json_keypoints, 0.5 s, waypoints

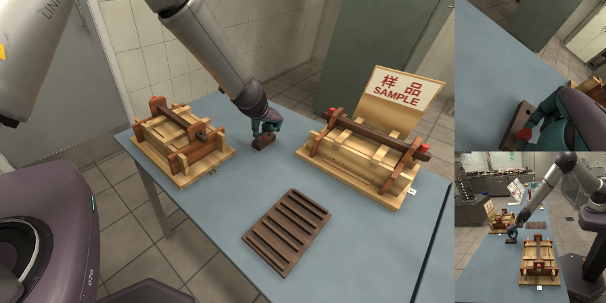R 607 285 50, 2 4 -100, 94 34 3, 5, tips 15 30 124, 16 58 125, 7 43 71, -10 40 64, -21 39 58. Base. Camera 269 -184 487, 31 67 -67, 91 -41 0
{"arm": {"points": [604.7, 280.0, 169.8, 594.8, 280.8, 49.5, 618.6, 289.6, 50.3], "thumb": [15.0, 30.2, 124.0], "index": [15.8, 57.9, 125.2], "middle": [6.7, 43.4, 71.1], "ring": [-10.1, 40.2, 63.5], "little": [-20.8, 38.7, 57.6]}, "base": [0.0, 0.0, 0.000]}

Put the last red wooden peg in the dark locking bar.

{"arm": {"points": [604.8, 280.3, 184.1, 597.4, 282.1, 63.9, 616.1, 288.9, 64.5], "thumb": [16.0, 40.2, 121.7], "index": [16.7, 50.1, 122.5], "middle": [6.8, 43.5, 66.0], "ring": [-9.9, 40.6, 58.4], "little": [-19.8, 38.7, 54.2]}, "base": [0.0, 0.2, 0.000]}
